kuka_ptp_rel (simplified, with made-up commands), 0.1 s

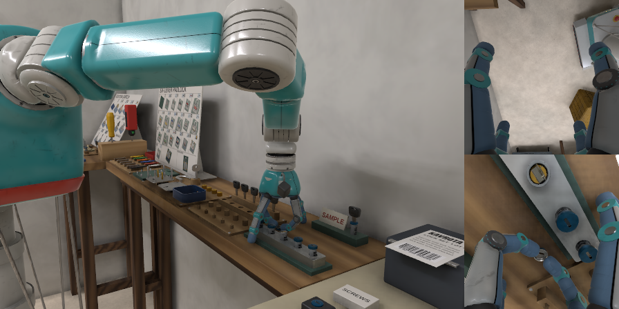R joints 56 89 -75 108 88 -65 -50, 386 -458 7, -1 0 -100, 13 99 0, 11, tips 0 -12 111, 79 0 120, 0 12 110, -79 0 120. L joints 70 126 -63 123 -65 86 -49, 270 502 236, 0 0 -100, 42 -91 0, 126, tips 0 73 123, 73 0 123, 0 -73 123, -73 0 123. Torso joints 404. Base. Camera -240 -864 294, 75 64 -18, 65 -76 0

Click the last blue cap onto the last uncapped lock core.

R: PTP_REL {A1 -0.38, A2 -0.28, A3 -0.20, A4 -0.04, A5 -0.92, A6 0.47, A7 0.40}
R: GRIP(0.0)
L: PTP_REL {A1 0.01, A2 -0.04, A3 0.05, A4 0.02, A5 0.00, A6 0.04, A7 0.07}
